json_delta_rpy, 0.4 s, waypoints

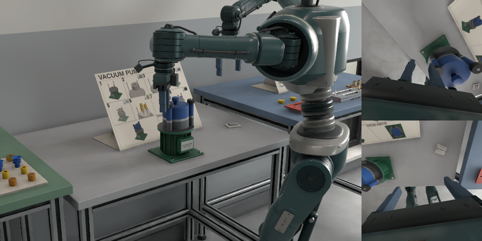R 331 -194 272, 0 0 -100, -32 -95 0, 110. L 448 137 202, -1 1 -100, 19 -98 -1, 36. Base. Camera -210 1540 655, 37 -87 -31, -92 -39 0

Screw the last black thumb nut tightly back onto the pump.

{"right": {"position": {"x": 0.0, "y": -0.1, "z": 0.1}}, "left": {"position": {"x": 22.8, "y": -19.8, "z": -0.2}, "rotation": {"roll": -0.2, "pitch": -0.5, "yaw": 0.1}}, "base": {"forward": 0.1, "left": -0.1, "turn_left": 0.0}}
